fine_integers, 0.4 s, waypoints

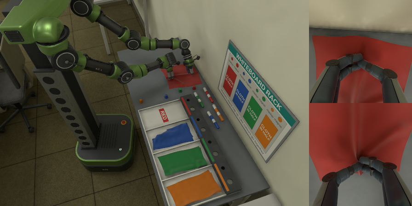R 573 187 8, 9 -1 -100, 28 -96 4, 0, tips 0 -5 137, 12 6 141, -12 8 141. L 729 231 8, 17 12 -98, 28 -96 -6, 0, tips 0 2 137, 12 -4 141, -12 -5 141. Base. Camera 547 -1015 1227, -5 62 -78, 100 2 -6
57334,18734,814,30845,4357,1297,0,0,-495,13671,1152,610,14084,-1151,800,14130,72865,23067,812,-30063,-4283,-2822,0,0,237,13661,1152,-400,14074,-1152,-452,14074,0,0,0

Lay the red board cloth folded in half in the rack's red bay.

57259,18689,873,30870,4366,1187,0,0,-269,13893,1152,79,14154,-1151,172,14128,72861,23074,844,-30015,-4290,-2852,1721,0,1754,14526,1151,-1676,14688,-1152,-1769,14742,-9,6,1
